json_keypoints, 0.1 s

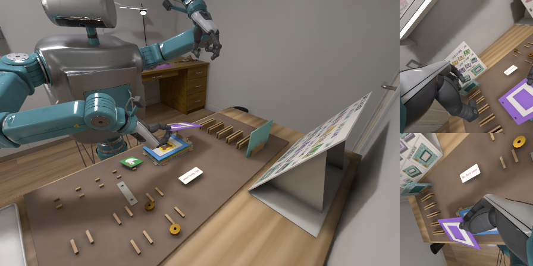R 546 33 921, -24 96 -15, 41 -4 -91, 0, tips 15 42 124, 16 55 125, 5 53 125. L 546 198 1132, 1 -3 -100, -100 -1 -1, 35, tips 16 -12 111, 16 -81 112, 6 -44 74. Base. Camera 987 -276 1230, -59 62 -52, 71 70 4
{"right": {"points": [574.8, -82.0, 938.6, 542.3, 33.6, 930.0, 550.5, 32.8, 911.7], "thumb": [15.0, 42.3, 124.3], "index": [16.4, 54.6, 124.7], "middle": [5.0, 52.7, 124.9]}, "left": {"points": [545.0, 201.0, 1252.4, 518.6, 197.7, 1132.2, 573.7, 198.2, 1132.7], "thumb": [15.6, -12.3, 111.0], "index": [15.7, -81.3, 112.2], "middle": [6.4, -43.5, 74.1]}, "base": [0.0, 0.0, 0.000]}

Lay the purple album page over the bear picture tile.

{"right": {"points": [576.8, -103.6, 926.6, 544.4, 12.3, 923.2, 549.4, 11.4, 903.8], "thumb": [17.0, 65.3, 114.3], "index": [19.3, 38.5, 117.4], "middle": [4.0, 45.7, 121.9]}, "left": {"points": [545.0, 201.2, 1252.3, 518.7, 197.8, 1132.1, 573.6, 198.3, 1132.6], "thumb": [15.7, -13.1, 111.0], "index": [15.7, -81.2, 112.0], "middle": [6.5, -43.5, 74.3]}, "base": [0.0, 0.1, 0.000]}
